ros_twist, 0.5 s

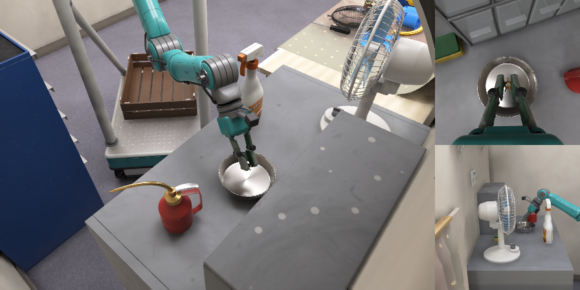R 1054 353 909, 53 27 -81, 46 -89 0, 14. Camera 1571 243 1541, -68 4 -73, 7 100 -1

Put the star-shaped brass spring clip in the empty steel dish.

twist: {linear: {x: -0.002, y: 0.004, z: -0.088}, angular: {x: 0.00, y: 0.00, z: 0.00}}
gripper: {position: 0.011}
